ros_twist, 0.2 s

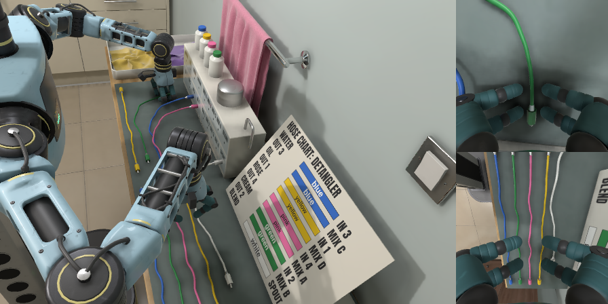R 362 -261 907, 0 0 -100, 100 0 0, 24, tips 19 -20 109, 19 20 109, -19 20 109, -19 -20 109. L 443 360 785, -2 0 -100, -14 99 1, 23, tips 19 20 109, 19 -20 109, -19 -20 109, -19 20 109. Base. Camera 224 -723 1590, 31 65 -69, 93 -34 10

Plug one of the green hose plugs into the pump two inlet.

right_twist: {linear: {x: 0.000, y: 0.000, z: 0.000}, angular: {x: 0.00, y: 0.00, z: 0.00}}
right_gripper: {position: 0.024}
right_thumb: {thumb_x: 0.000, thumb_y: 0.000, thumb_z: 0.000}
right_index: {index_x: 0.000, index_y: 0.000, index_z: 0.000}
right_middle: {middle_x: 0.000, middle_y: 0.000, middle_z: 0.000}
right_ring: {ring_x: 0.000, ring_y: 0.000, ring_z: 0.000}
left_twist: {linear: {x: 0.000, y: 0.000, z: 0.000}, angular: {x: 0.00, y: 0.00, z: 0.00}}
left_gripper: {position: 0.017}
left_thumb: {thumb_x: 0.000, thumb_y: -0.025, thumb_z: 0.000}
left_index: {index_x: 0.000, index_y: 0.028, index_z: 0.000}
left_middle: {middle_x: 0.000, middle_y: 0.027, middle_z: 0.001}
left_ring: {ring_x: 0.000, ring_y: -0.025, ring_z: -0.002}
cmd_vel: {linear: {x: 0.000, y: 0.000}, angular: {z: 0.00}}
